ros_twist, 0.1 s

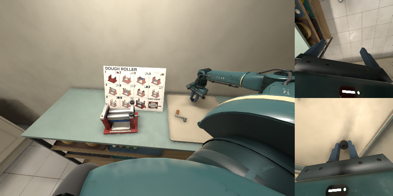R 371 -600 59, 1 0 -100, 100 -2 1, 26. L 275 419 253, 0 0 -100, -50 87 0, 110. Base. Head -31 43. Camera 100 -43 561, 62 -38 -69, -52 -86 0

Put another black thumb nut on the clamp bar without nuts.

right_twist: {linear: {x: 0.046, y: 0.149, z: 0.188}, angular: {x: 0.00, y: -0.02, z: 0.32}}
right_gripper: {position: 0.000}
left_twist: {linear: {x: 0.000, y: 0.000, z: 0.000}, angular: {x: 0.00, y: 0.00, z: 0.00}}
left_gripper: {position: 0.110}
cmd_vel: {linear: {x: 0.000, y: 0.000}, angular: {z: 0.00}}
head: {pan: 0.00, tilt: 0.00}
